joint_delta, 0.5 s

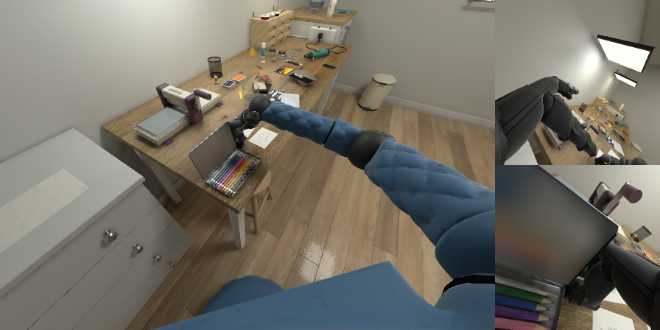R joints 77 23 -71 74 57 -56 18, 679 -75 -2, -2 3 -100, 85 53 0, 10, tips 17 28 107, 26 64 109, 6 44 75, -13 40 67. L joints 32 35 34 133 75 -75 65, 492 322 355, 44 -87 -24, -89 -38 -25, 96, tips 17 13 122, 29 -106 124, 6 -107 125, -18 -107 121. Torso joints 230. Camera 184 -16 465, 62 -14 -78, -22 -98 0

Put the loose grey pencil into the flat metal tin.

R499499499499500500500491t500505500i500492500m500500500r500500500 L501500499500500500500500
